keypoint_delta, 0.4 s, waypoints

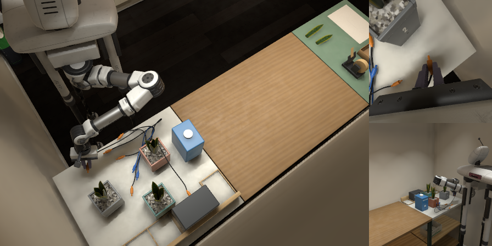R -402 1363 403, -6 95 -30, -98 -12 -15, 12. Base. Camera 1465, 3 91 42, 100 -4 0

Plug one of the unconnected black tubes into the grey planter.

R467545468560480486590487473 B500500500
